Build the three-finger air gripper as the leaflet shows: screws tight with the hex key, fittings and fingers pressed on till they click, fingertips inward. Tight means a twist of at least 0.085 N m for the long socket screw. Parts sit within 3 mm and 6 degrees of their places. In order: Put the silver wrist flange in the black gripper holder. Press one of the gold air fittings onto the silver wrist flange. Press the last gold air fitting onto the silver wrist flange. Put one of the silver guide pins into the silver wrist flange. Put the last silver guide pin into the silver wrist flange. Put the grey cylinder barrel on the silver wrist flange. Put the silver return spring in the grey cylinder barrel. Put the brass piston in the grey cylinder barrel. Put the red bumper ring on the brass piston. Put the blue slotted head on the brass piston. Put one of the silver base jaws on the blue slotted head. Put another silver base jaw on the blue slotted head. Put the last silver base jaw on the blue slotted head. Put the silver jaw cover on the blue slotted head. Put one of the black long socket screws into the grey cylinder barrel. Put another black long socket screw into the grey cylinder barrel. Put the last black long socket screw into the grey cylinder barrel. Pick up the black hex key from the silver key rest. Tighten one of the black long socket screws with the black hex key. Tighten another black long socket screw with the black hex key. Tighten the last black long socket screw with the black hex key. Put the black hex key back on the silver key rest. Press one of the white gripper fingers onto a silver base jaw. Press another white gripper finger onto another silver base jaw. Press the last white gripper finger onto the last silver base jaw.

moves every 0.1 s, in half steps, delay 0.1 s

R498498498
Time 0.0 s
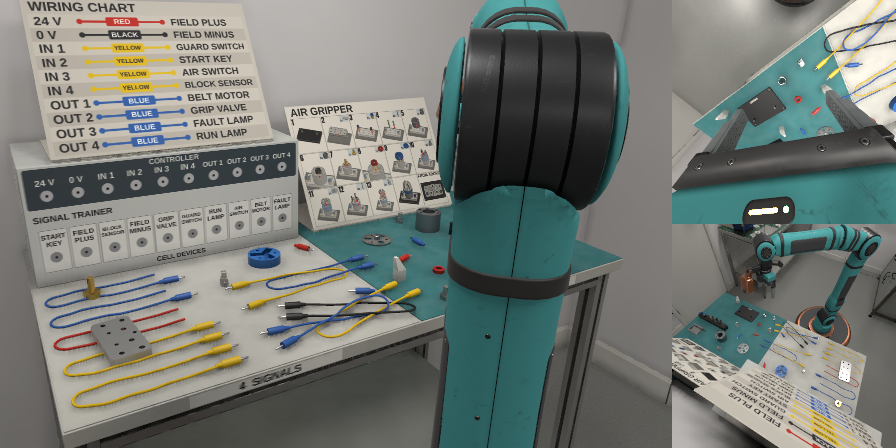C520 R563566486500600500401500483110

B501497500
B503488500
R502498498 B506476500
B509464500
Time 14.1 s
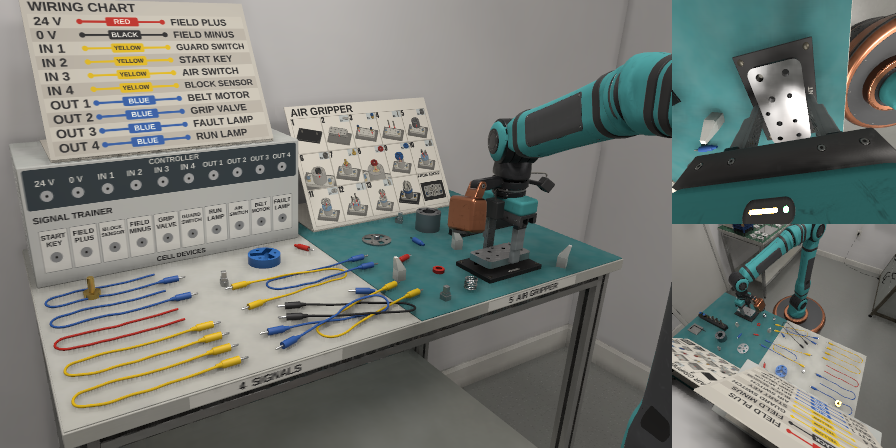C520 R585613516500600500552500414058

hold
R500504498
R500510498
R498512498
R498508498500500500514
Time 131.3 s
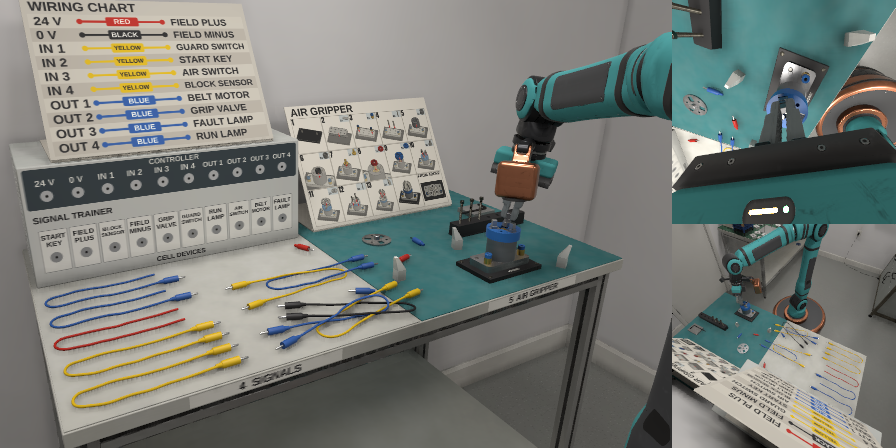C520 R588594520491599505588511453008

R496502500
hold
R500500498498500498500
hold
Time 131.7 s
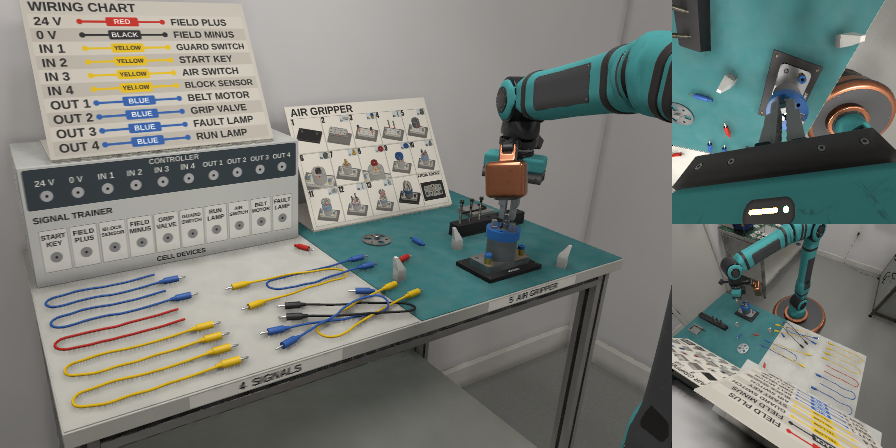C520 R587595520500600501588501453008

hold
hold
R500502498498502502500
R500506500496504502500
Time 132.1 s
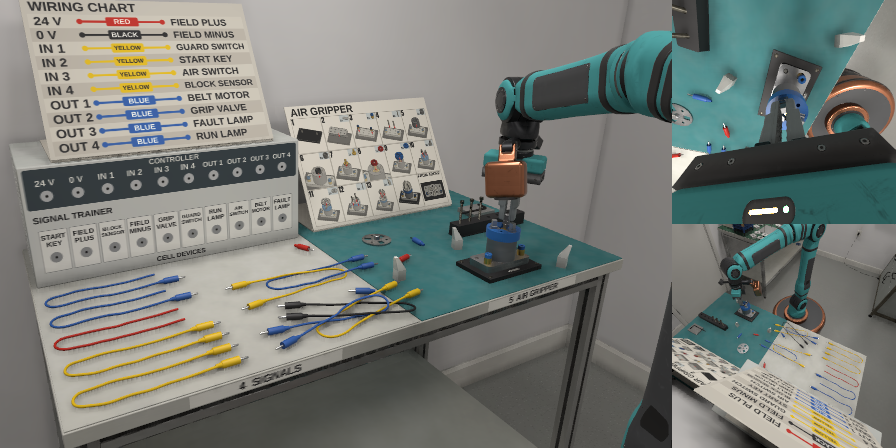C520 R587595520500600500588500453008

R500508500496504502500
R500506500498504502514
R500502498500502502509
hold
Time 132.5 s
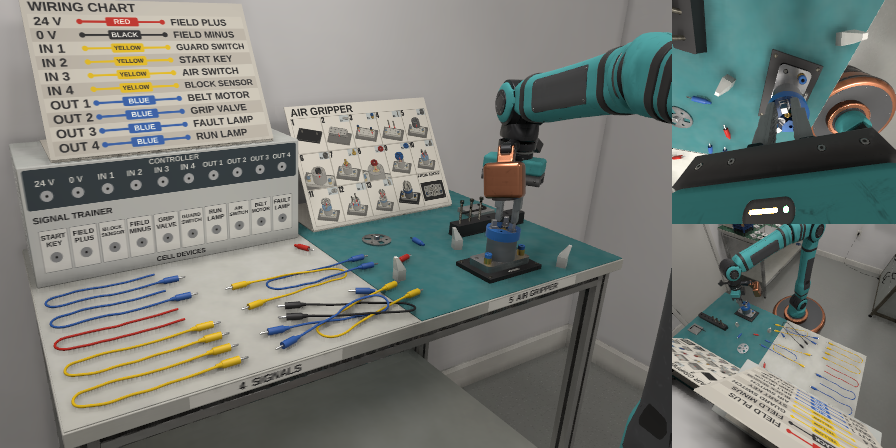C520 R587596521498600498587500451016

R500498498500500500500
R500498498
hold
hold
R500482498
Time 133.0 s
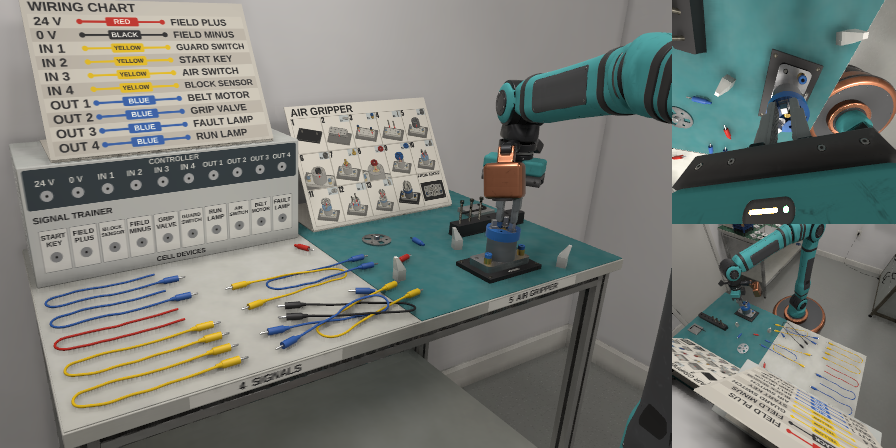C520 R587596521498600498587500451017

R494466500
R465458512
R428464528500500500540
R393488547500500500540
